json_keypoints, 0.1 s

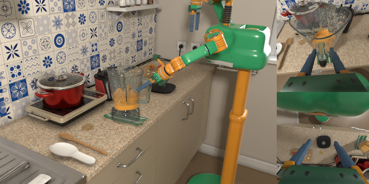R 227 23 411, 0 0 -100, 0 100 0, 80. L 287 528 189, 77 -2 -63, -3 -100 0, 46. Camera -300 1556 640, 47 -80 -37, -86 -51 1
{"right": {"points": [227.4, 23.5, 530.8, 227.2, -26.7, 410.9, 227.2, 73.3, 410.7]}, "left": {"points": [194.6, 530.9, 265.4, 286.4, 495.2, 189.3, 288.1, 561.1, 189.1]}}

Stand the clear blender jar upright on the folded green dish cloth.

{"right": {"points": [227.7, 23.8, 530.8, 227.5, -26.5, 411.0, 227.4, 73.5, 410.7]}, "left": {"points": [194.9, 531.0, 264.9, 286.7, 495.5, 188.8, 288.3, 561.3, 188.6]}}
